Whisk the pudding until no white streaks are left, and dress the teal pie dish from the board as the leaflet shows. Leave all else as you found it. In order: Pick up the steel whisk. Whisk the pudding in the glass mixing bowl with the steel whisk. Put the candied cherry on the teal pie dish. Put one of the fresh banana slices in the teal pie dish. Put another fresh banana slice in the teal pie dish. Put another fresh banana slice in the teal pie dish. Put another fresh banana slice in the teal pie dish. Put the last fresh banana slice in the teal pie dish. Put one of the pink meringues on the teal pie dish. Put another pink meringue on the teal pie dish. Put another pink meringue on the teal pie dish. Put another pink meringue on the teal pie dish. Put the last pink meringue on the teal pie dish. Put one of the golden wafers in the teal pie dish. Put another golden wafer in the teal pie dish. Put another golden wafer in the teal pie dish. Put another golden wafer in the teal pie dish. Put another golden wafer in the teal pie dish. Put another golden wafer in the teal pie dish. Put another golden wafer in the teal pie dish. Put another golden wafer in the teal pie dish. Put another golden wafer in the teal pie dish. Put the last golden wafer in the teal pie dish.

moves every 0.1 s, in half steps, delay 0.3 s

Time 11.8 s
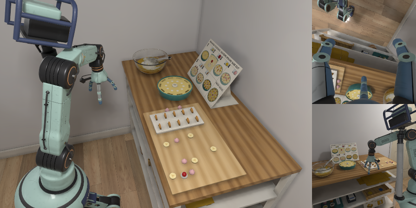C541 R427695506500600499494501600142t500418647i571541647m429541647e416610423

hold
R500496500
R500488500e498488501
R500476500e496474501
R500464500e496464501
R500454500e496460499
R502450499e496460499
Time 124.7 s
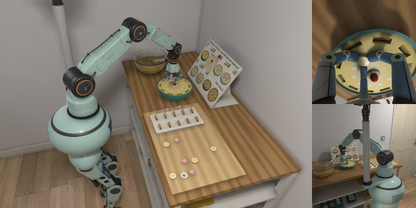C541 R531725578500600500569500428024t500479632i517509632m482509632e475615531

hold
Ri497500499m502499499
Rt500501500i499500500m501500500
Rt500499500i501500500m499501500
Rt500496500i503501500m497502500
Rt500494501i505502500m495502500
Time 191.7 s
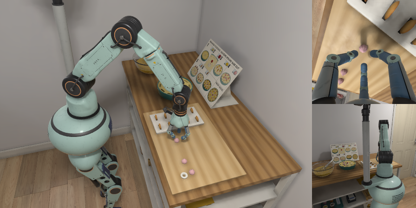C541 R529720448500600500595500532035t500475647i522512647m478513646e474591465

hold
R499510503
R495522506
R494532508
R494536508
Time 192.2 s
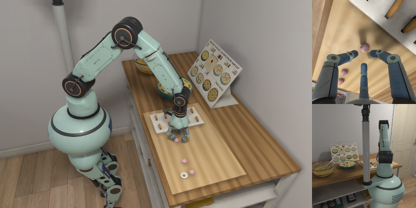C541 R529720447500600500595500532035t500475647i522512647m478513646e475592464

R495530506
R499518503
hold
hold
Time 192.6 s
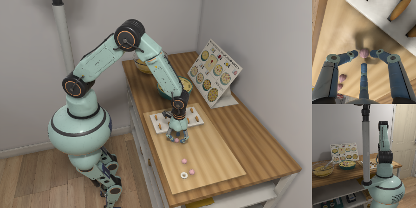C541 R528726449500600500595500532035t500475647i522512647m478513646e477595464

hold
R500502500
R500506500
R500500500
Rt500499500
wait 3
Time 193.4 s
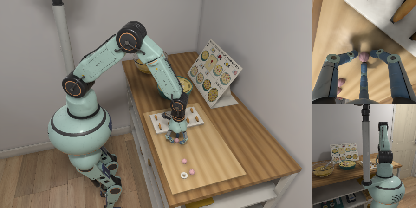C541 R528729449500600500595500532035t500475647i522513646m478513646e479596464

hold
Rt500503500i497499500m502499500
R499500503501500502500t500512500i490494500m510494500
Ri490494500
R500502500t500502499i497498499m503498499
Rt500502498i495497497m505497497
Rt500503497
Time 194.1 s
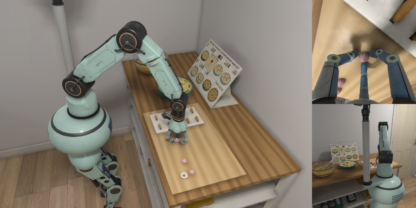C541 R528729449500600500595500532028t500478647i519511647m481511647e479596464

Rm504498498
Ri495498498
Rt500503499m504498498
R500500500
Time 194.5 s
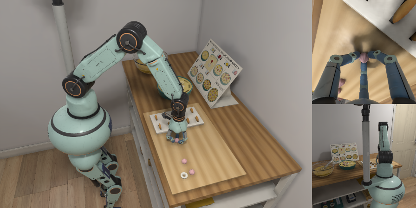C541 R528729449500600500595500532022t500481646i517509646m483509646e479596464

R500494500
R500486500
R502470506
R503454516500502500500
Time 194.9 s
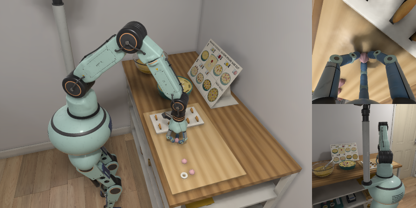C541 R528729449499600500595500532022t500481646i517509646m483509646e479596464

R508444539500504500500
R513442563500506500500
R516450587500508500500
R519464603500510500500
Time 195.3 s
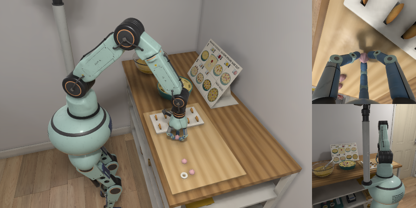C541 R528722451500600500595500531022t500481646i516509646m483509646e475592466

R522476611500512500500
R523484614503512501500
R523490614503512501500
R523494614502512499500
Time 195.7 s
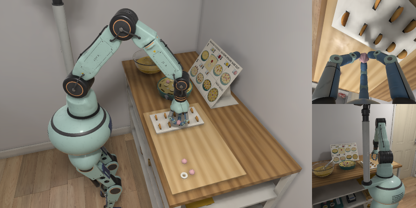C541 R531712469500600499597500526022t500481646i516509646m483509646e471587476

R523496614502512499500
R523496614502512499500
R523494614502512499500
R521496617502510499500
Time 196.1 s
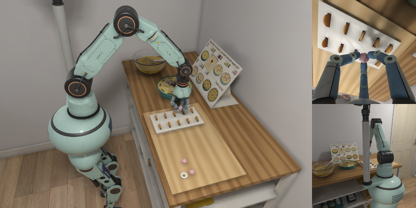C541 R536709494499600499599501516022t500481646i516509646m483509646e472588487

R521498615502510499500
R523498616502512499500
R523500614502512499500
R522506612500512500500
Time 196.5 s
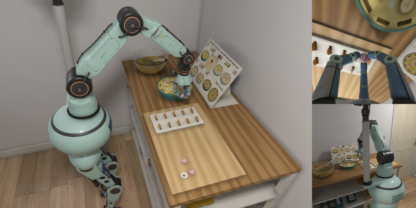C541 R541708519500600499600500508022t500481646i516509646m483509646e474593499

R520514607500510500500i496497498m505498498
R518522599502510499500
R515524575
R510520547502504499500
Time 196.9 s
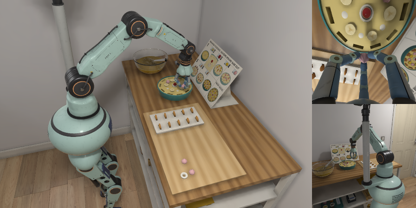C541 R545708545499600499600501498022t500481646i516509646m483509646e478602512

R505512522
hold
R500500500501500497500
hold
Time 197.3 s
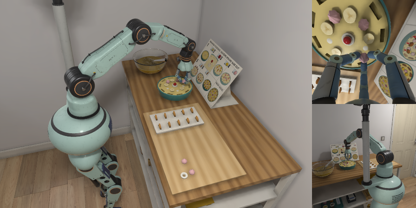C541 R548713562499600499600501493022t500481646i517509646m483509646e481614521

hold
R501510502
R501520502
R501528502
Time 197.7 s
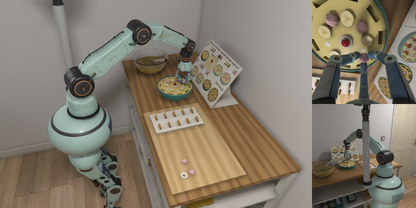C541 R548713563500600500600500492022t500481646i517509646m483509646e481614521

R501530502
R500524500
R500512500
hold
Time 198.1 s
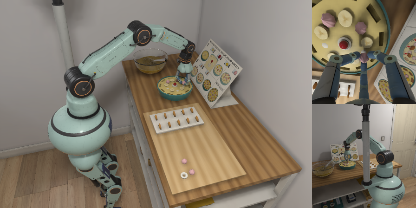C541 R548717563500600500600500492022t500481646i517509646m483509646e482616522

R500502500
hold
hold
Rt500502499i496498498m503498498
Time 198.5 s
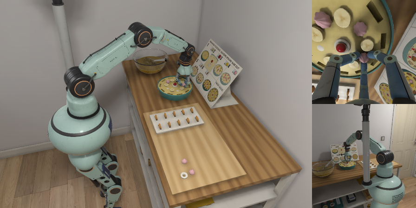C541 R548721563500600500600500492022t500481646i517509646m483509646e483618522

Rt500501500i499499500m501499500
Rt500499500i501501500m499501500
Rt500497500i503502500m497502500
Rt500495500i504502500m496503500
Rt500496500
Rt500497500i503502500
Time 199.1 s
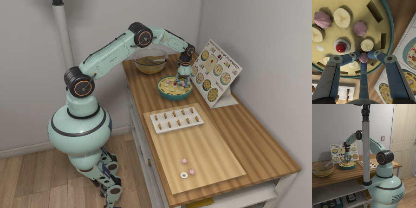C541 R548721563500600500600500492024t500481646i517509647m483509646e483618522

hold
R500498500
R500492500
R499482498
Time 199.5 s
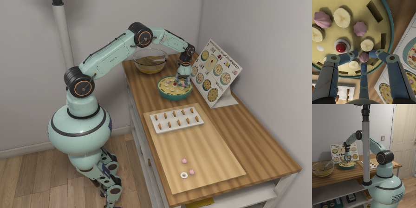C541 R548721563500600500600500492033t500476646i521512647m479512646e483618522

R498466488
R496454474501502502500
R493454444501504502500
R492460414500506500500
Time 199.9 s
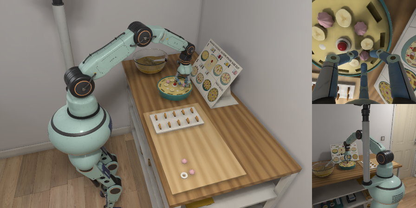C541 R548718563500600500600500492034t500475646i522512647m479512647e482617522

R490474394500508500500
R487488383498510501500
R488496380498510501500
R488500378498508501500
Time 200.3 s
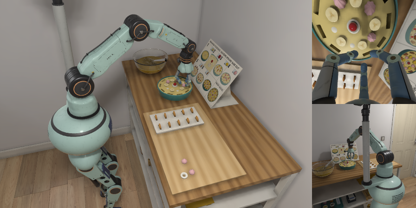C541 R547709548500600501599500489034t500475646i522512647m479512647e479606515

R488504378498508501500
R488504378500510500500
R488504378501510502500
R486506379499508503500
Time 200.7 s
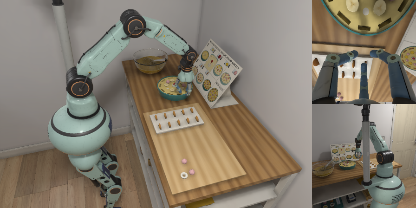C541 R545708521500600500598500482034t500475646i522512647m479512647e477596502

R488506378498508501500
R488504380498510501500
R488504378498510501500
R488506378498508501500
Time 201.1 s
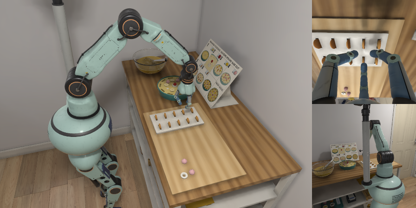C541 R542709495500600501597501475034t500475646i522512647m479512647e475592489

R488506378497508499500
R486506381498510501500
R486506379498510501500
R488508380498508501500
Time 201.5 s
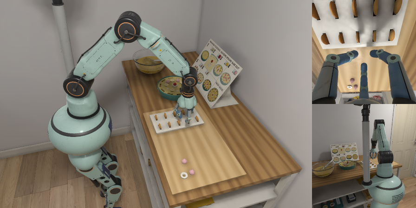C541 R540710468500600501595501469034t500475646i522512647m479512647e475590476

R488512378498508501500
R488518380498510501500
R489528388497510499500
R488536401497508499500
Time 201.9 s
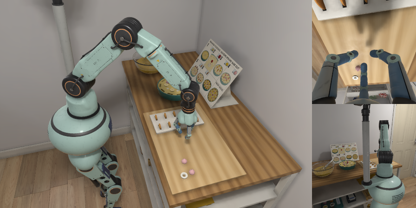C541 R537712441499600501593501462034t500475646i522512647m479512647e475592464

R493532429
R495526458500502500500
R499514482
hold
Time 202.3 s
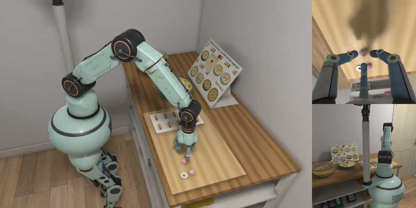C541 R535718418500600501590501456034t500475646i522512647m479512647e476598451

R500500500
hold
R500502500
R501510504
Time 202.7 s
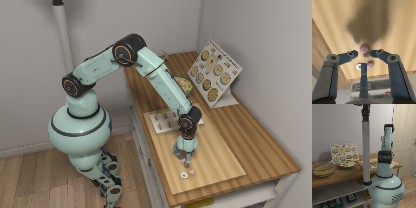C541 R535721414500600501590501456034t500475646i522512647m479512647e477601447

R500520508498500501500
R499532511
R500536508
R500528506
R501516502
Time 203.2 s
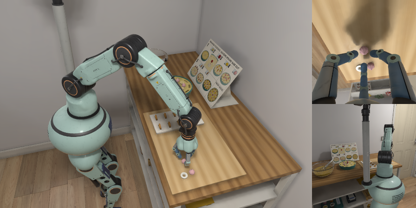C541 R535723415499600500590500456034t500475646i522512647m479512647e478602447

R500506500
hold
Ri500501500m499500500
R500502500500502500500
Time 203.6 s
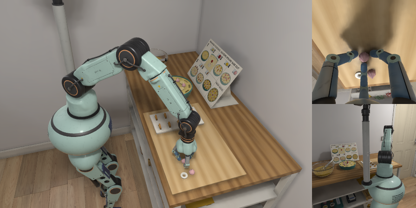C541 R535729416499600500590500456034t500475646i522512646m479512647e481605447

hold
R500500500500500500500m499501500
Rt500505500i495498500m504498500
R500502500t500511500i490495500m510494500
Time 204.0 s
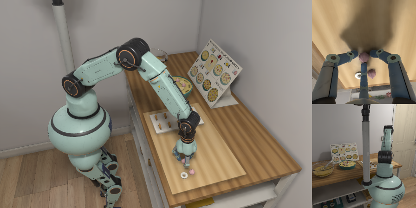C541 R535729416500600500589500455034t500475646i522512646m478512646e480605447

Rt500511500i490494500
Rt500502499i497498499m503498499
Rt500502498i496497497m505498497
hold
Rm504498498
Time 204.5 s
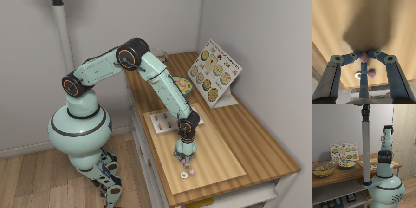C541 R535729416500600500590500455022t500482647i517510647m483510647e480605447

Ri496498498
hold
hold
R500494500
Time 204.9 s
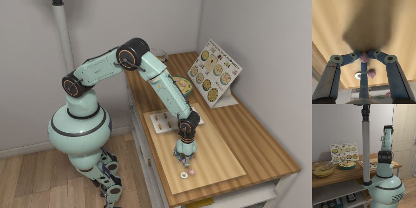C541 R535729416500600500590500455022t500482646i517510646m484510646e480605447

R501484502
R500466508
R498452520
R497442543
R494442569
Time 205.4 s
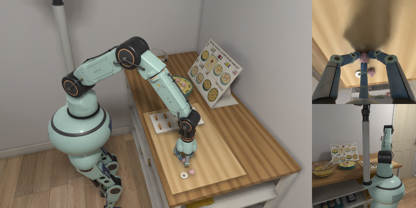C541 R535726417500600500590500455022t500482646i517510646m483510646e480604447

R492452590
R493466605
R493478613
R492486616503502501500
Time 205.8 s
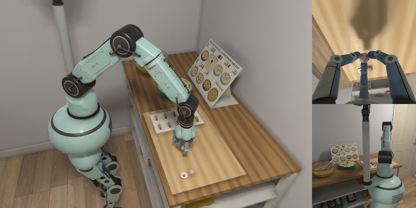C541 R533714428500600499590500455022t500482646i517510646m483510646e475595454

R490492616
R492494616
R492496616
R490496616500502500500
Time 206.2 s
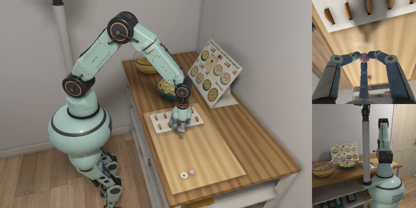C541 R531710453500600499589500455022t500482646i517510646m483510646e471588467

R490496618
R490496618
R490498618
R490498616
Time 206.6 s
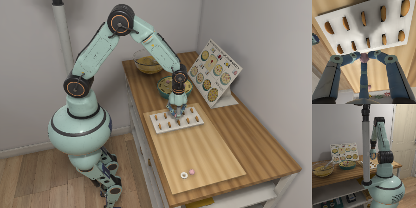C541 R529709479500600499589499454022t500482646i517510646m483510646e468584479

R492498616
R492498616503502501500
R490498616
R490500618
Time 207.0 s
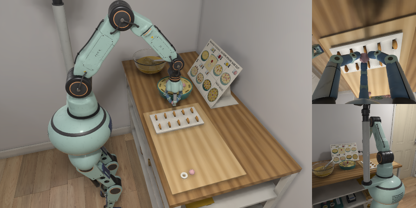C541 R526708504500600498589499454022t500482646i517510646m483509646e466584491

R490504618
R491508614
R491516607
R492524597502502499500
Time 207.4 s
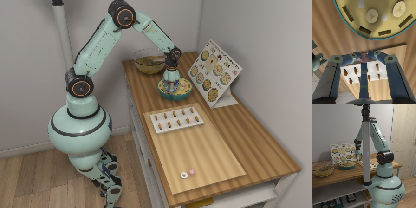C541 R524708530499600498588500453022t500482646i517510646m483509646e466586502

R495524571
R497518543
R499510517
hold
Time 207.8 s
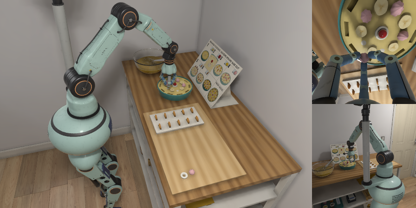C541 R521712553500600499588500452022t500482646i517510646m483509646e467592514

hold
R500500500502500499500
hold
hold
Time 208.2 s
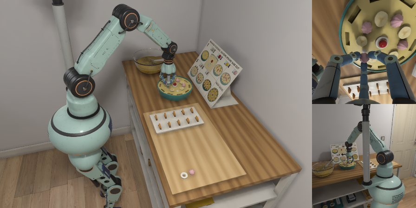C541 R521714556500600499588500452022t500482646i517510646m483509646e468595518

R500508500
R500518500
R501528497500498500500
R501530497
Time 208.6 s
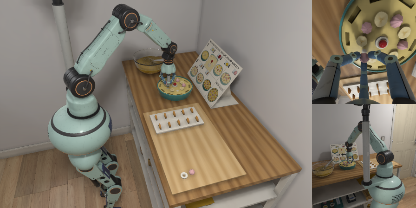C541 R521714556500600500588500452022t500482646i517510646m483509646e467595517

R500522500
R500512500
R500506500
hold
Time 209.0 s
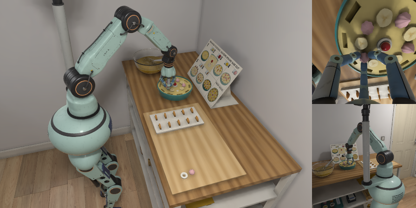C541 R521720556500600500588500453022t500482646i517510646m483509646e469597519

hold
Rt500502499i497499499m503498499
Rt500501500i499500500m501499500
Rt500499500i501501500m499501500
Rt500497500i503501500m497502500
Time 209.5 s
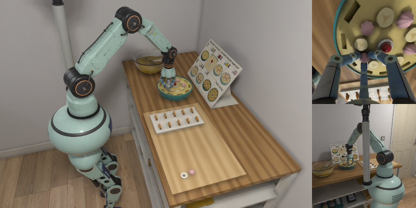C541 R521721556500600500588500453022t500482646i517510646m483509646e470598519

Rt500495500i504502500m496503500
hold
Rt500496500
hold
